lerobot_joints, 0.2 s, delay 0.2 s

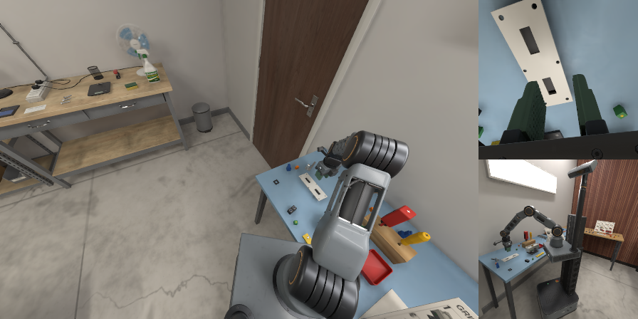R joints 20 50 88 0 42 -47, 543 -176 918, 0 0 -100, 45 -89 0, 32. Torso joints 594. Base. Camera 15 178 1617, 63 10 -77, 16 -99 0
{"j1.pos": 19.9, "j2.pos": 50.0, "j3.pos": 88.1, "j4.pos": -0.1, "j5.pos": 42.1, "j6.pos": -46.8, "grip.pos": 34, "t1.pos": 594.5, "forward.pos": 0.0, "left.pos": 0.0, "turn_left.pos": 0.0}

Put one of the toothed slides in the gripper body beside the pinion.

{"j1.pos": 15.6, "j2.pos": 65.7, "j3.pos": 60.1, "j4.pos": 0.1, "j5.pos": 54.0, "j6.pos": -69.7, "grip.pos": 34, "t1.pos": 594.4, "forward.pos": 0.1, "left.pos": 0.0, "turn_left.pos": 0.0}
